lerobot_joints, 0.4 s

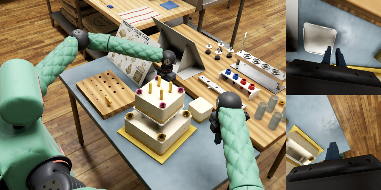R joints 115 62 -103 112 -77 93 -115, 698 -344 265, 0 0 -100, -26 -97 0, 0. L joints 96 38 -104 83 96 -80 50, 907 225 64, -1 0 -100, 10 -99 0, 16. Torso joints 539. Base. Camera 16 -749 1151, 45 60 -66, 81 -59 1
{"right_j1.pos": 114.5, "right_j2.pos": 61.6, "right_j3.pos": -103.2, "right_j4.pos": 112.5, "right_j5.pos": -76.6, "right_j6.pos": 92.9, "right_j7.pos": -115.0, "right_grip.pos": 0, "left_j1.pos": 95.6, "left_j2.pos": 37.5, "left_j3.pos": -104.0, "left_j4.pos": 83.0, "left_j5.pos": 95.5, "left_j6.pos": -80.0, "left_j7.pos": 50.3, "left_grip.pos": 14, "t1.pos": 539.4, "forward.pos": 0.0, "left.pos": 0.0, "turn_left.pos": 0.0}

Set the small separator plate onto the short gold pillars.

{"right_j1.pos": 114.5, "right_j2.pos": 61.6, "right_j3.pos": -103.2, "right_j4.pos": 112.5, "right_j5.pos": -76.6, "right_j6.pos": 93.0, "right_j7.pos": -115.0, "right_grip.pos": 0, "left_j1.pos": 94.9, "left_j2.pos": 37.3, "left_j3.pos": -105.1, "left_j4.pos": 82.7, "left_j5.pos": 95.0, "left_j6.pos": -78.2, "left_j7.pos": 50.3, "left_grip.pos": 14, "t1.pos": 539.0, "forward.pos": 0.0, "left.pos": 0.0, "turn_left.pos": 0.0}
